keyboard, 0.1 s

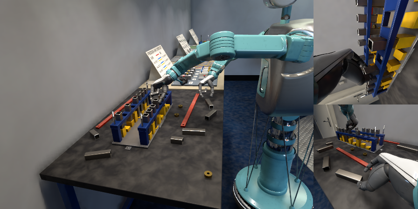R 270 459 1157, 1 76 -65, -100 0 -1, 22, tips 15 21 124, 15 73 125, 6 44 74. L -34 371 915, -23 67 -70, 95 0 -31, 10, tips 15 -30 124, 15 -64 125, 6 -45 62. Base. Camera 502, -3 39 92, 100 8 0

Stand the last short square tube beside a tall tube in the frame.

R> f7 s5 x2 middle 0 0 1 L> f2 thumb -1 1 0 index 0 -2 0
